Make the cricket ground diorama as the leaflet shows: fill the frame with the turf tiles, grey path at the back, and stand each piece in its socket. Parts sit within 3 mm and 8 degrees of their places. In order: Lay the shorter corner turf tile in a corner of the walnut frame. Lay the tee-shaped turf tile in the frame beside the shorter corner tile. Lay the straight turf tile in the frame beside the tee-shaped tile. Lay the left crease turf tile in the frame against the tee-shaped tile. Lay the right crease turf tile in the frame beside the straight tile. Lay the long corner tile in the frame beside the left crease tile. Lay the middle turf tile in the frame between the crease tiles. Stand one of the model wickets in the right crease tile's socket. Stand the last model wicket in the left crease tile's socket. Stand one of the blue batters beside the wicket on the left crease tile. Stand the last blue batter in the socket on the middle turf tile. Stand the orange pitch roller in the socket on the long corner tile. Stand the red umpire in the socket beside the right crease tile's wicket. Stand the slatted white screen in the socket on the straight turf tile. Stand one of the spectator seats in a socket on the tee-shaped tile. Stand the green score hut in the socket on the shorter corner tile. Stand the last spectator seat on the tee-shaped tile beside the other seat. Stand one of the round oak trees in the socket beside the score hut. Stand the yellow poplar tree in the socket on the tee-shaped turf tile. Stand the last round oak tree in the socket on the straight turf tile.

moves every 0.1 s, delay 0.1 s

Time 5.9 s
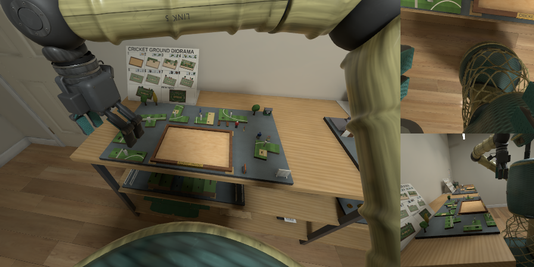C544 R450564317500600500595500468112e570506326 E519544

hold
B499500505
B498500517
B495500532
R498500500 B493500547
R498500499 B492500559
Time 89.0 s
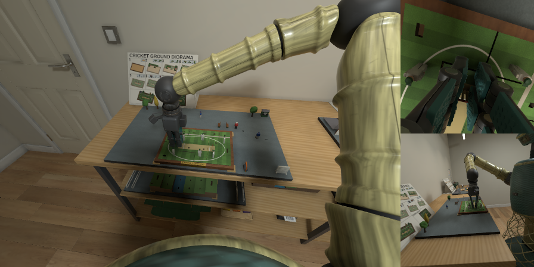C542 R476613365501600500513500599011e585508348 E493542

hold
R500500500
hold
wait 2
R500500500500500500514
R500500500500500500510
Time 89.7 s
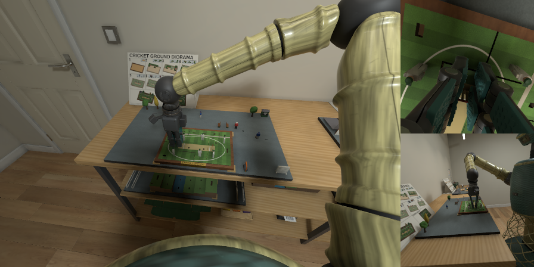C542 R476613365500600500513500599012e585507348 E493542

hold
hold
R499498500
R500494500
R502486501
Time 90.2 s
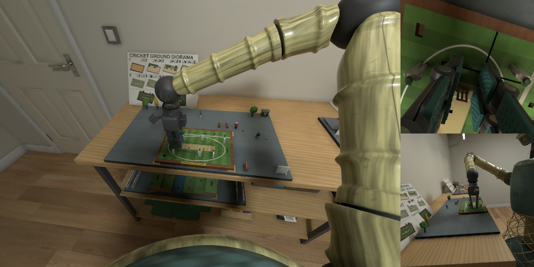C542 R477612365500600500513500599021e586507348 E493542

R506475501
R514471502500500500497e520493489
R527479505e531498488
R540490508e540503487
R551495510e548507484
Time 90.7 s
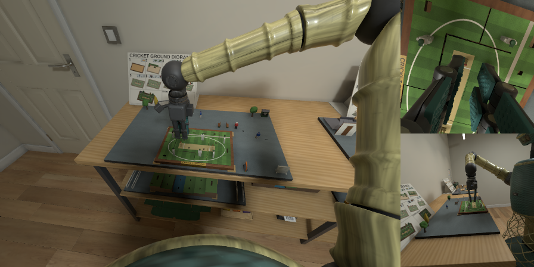C542 R488601368500600500513500599019e599505341 E493542

R557496510e553510480
R559498510e554512478
R560499510e552514476
R560499509e551515474
R559499509e548517473
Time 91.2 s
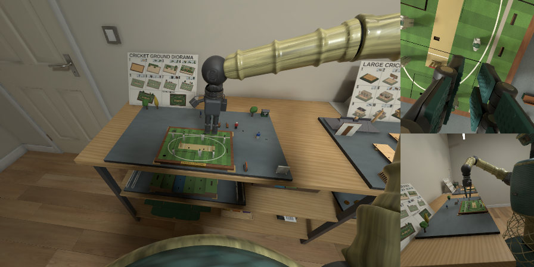C542 R520600373500600500513500599019e628512329 E493542

R560498509e546518471
R560499510e544520470
R560499510e541522470
R557500510e536522471
R550502510e530520475
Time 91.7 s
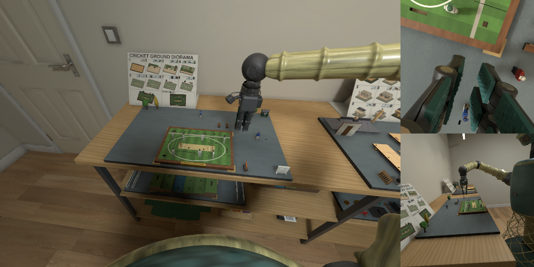C542 R552600378499600500513500599018e651524313 E493542

R539506508e521516482
R524513505e513513491
R512517502
R504514501
R500508500
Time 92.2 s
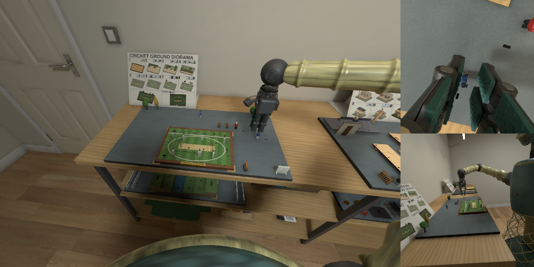C542 R564606380500600500513500599018e658530307 E493542

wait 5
R499499500
hold
hold
R499505500
R499511500
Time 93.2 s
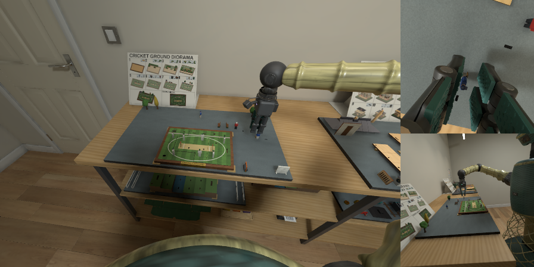C542 R564607381500600500513500599018e658531308 E493542

R499515500
R499514500
R499511499
R499508499500500500481
hold
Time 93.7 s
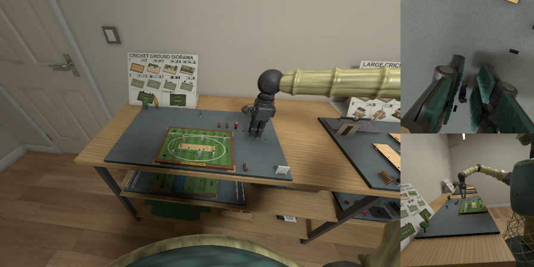C542 R564614380501600500513500599019e658532310 E493542

hold
hold
hold
R499493500
R498486499
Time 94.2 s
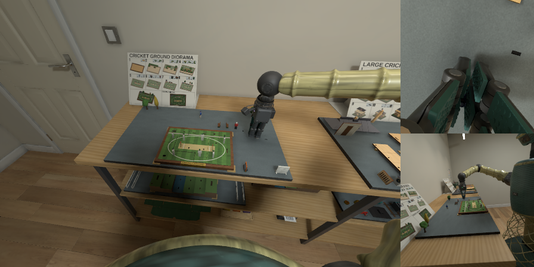C542 R564614380500600500513500599006e658532309 E493542

R494478498500503500500e499494498
R487474497500507500500e494489501
R473478495500515500500e485481509
R460484492500524500500e475474516
R449485490500531500500e466468520
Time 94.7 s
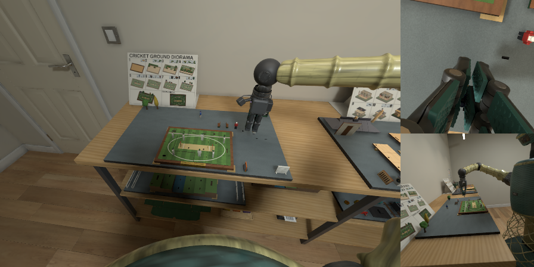C542 R555604379500600500529500596006e654527311 E493542

R442484488500534500500e459464522
R440484488500536500500e454462521
R440484489500536501500e452462518
R441483488500536501500e450462514
R441482488500536501500e447462511
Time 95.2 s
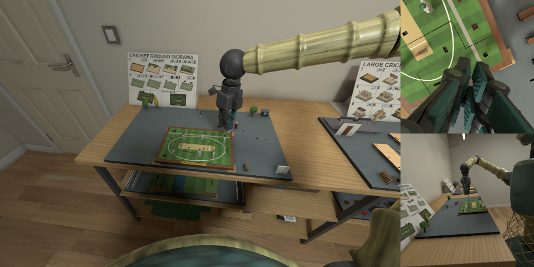C542 R525595373501600500581499558006e632507322 E493542

R441484488500536501500e445465508
R443489489500535501500e444468506
R451501491500530501500e449476506
R461514494500524501500e457485509
R474526497500516501500e467496512
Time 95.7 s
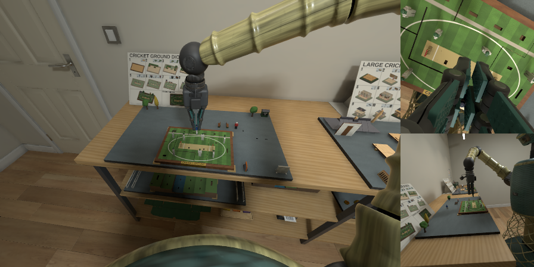C542 R496591367501600500600499500006e602489326 E493542

R485533498500509501500e478503513
R494530499500504501500e487506511
R499522500e494505508
R500514500e497504505
R500509499e498503503
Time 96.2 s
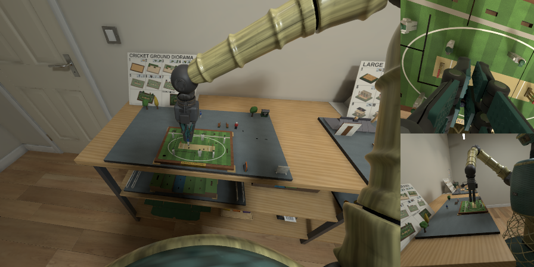C542 R490606366500600500599500488006e589489333 E493542

R500504500
hold
hold
hold
R500500499500501501500
R501501497500501502500
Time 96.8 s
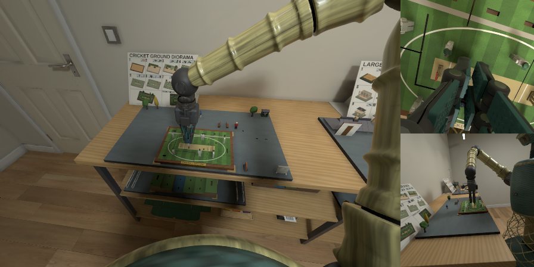C542 R490607366500600500599500488006e589490333 E493542

R501502498500500502500
R500504500
R499505500
R500504500
R500503499
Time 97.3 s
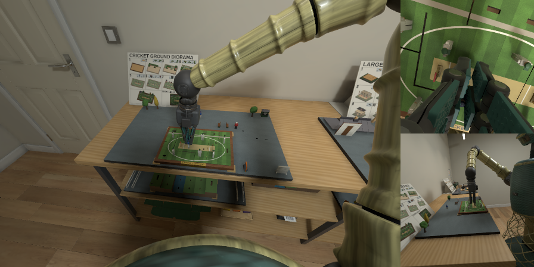C542 R491609366498600500599502487006e590490333 E493542

R500503499
R500504500
R500504500
R500503500
R500502500
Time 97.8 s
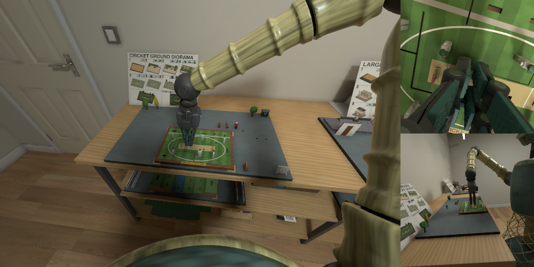C542 R491611366498600500599502487006e590491334 E493542

hold
hold
R500500500
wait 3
R500500500500500500514
R500500500500500500510
hold
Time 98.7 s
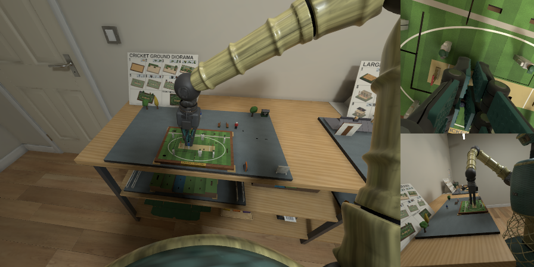C542 R491611366498600500599502487017e590491334 E493542

hold
R499498499
R498493499
R498485500
R499476503
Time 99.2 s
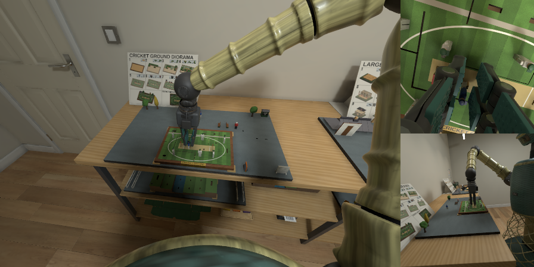C542 R490609365498600500599502487016e590490332 E493542

R502475511500500500503e508497494
R505483523e508505501
R508493537e505511508
R510499548500500499500e502515513
R512502555e500517516
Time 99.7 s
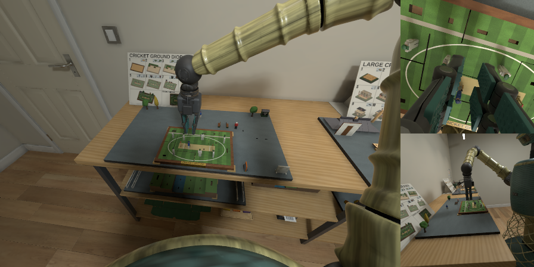C542 R493600378498600499599502487019e593492334 E493542

R513504559e498519518
R514504560501500499500e496520518
R513504560e493520518
R511503558e490519518
R509502552501500499500e489518516
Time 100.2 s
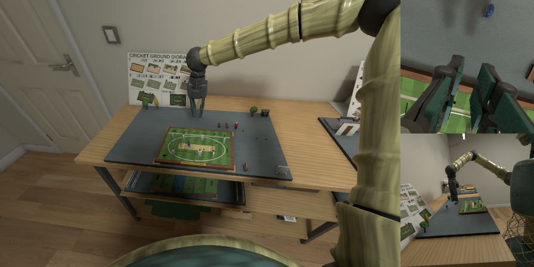C542 R500602410499600499599501487019e591504344 E493542

R508503543e489516514
R505507530e492513511
R503510517
R501510507
R500507502
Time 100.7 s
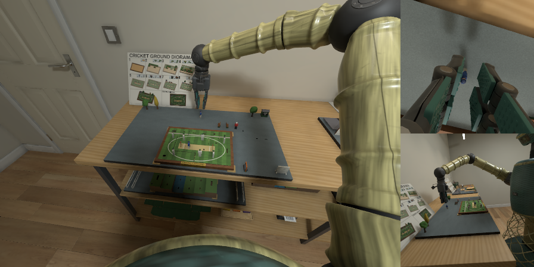C542 R504605427500600499599500487019e587510349 E493542

R499503500
hold
hold
R500505500
R499512500
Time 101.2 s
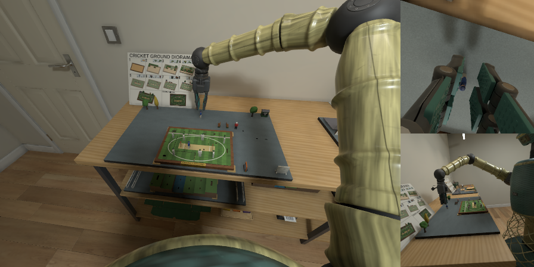C542 R503607427500600500599500488019e587510350 E493542

R499516500
R499515500
R500511499
R500508499500500500481e501505503
Re502504502
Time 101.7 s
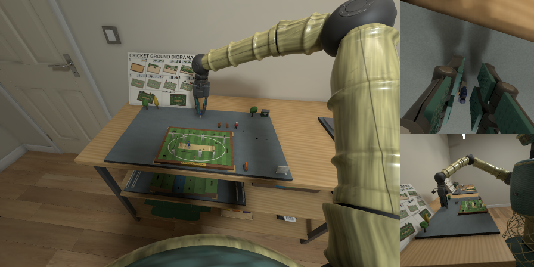C542 R503614427500600500599500488019e586513351 E493542

hold
hold
R500498500
R500493500
R500487499
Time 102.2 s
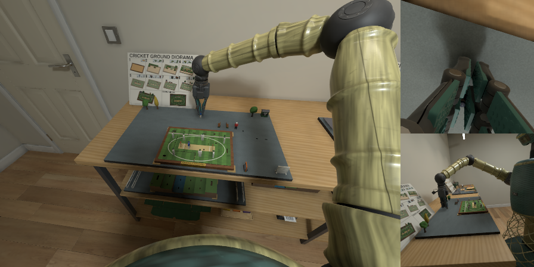C542 R503614427500600500599500488006e586513351 E493542

R499479495
R499475488e506487490
R501478473e513483485
R503484459e518480481
R503487449e520478478
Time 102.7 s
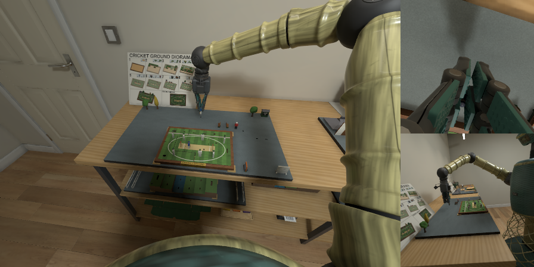C542 R504603416500600501599500488006e592505344 E493542

R502488444e520478476
R501488441e518478475
R501486441e517479474
R501485441e517481474
R502487442e517483475
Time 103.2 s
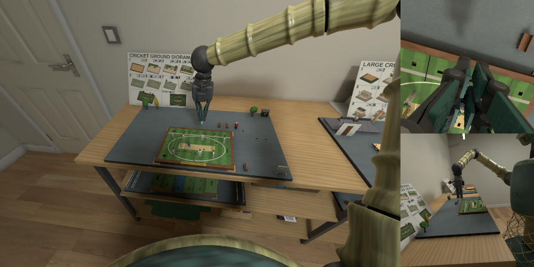C542 R505596385500600501599500488006e602493330 E493542

R503495448e513486480
R502505457e508491487
R501517469e503498496
R500524479e498503503
R500523490e497505506
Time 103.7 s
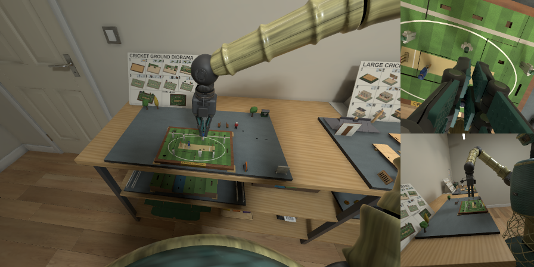C542 R506599365500600500599500488006e605488324 E493542

R500518497e497504507
R500512499e498503505
R501508500e499502503
R501504500e500502502
hold
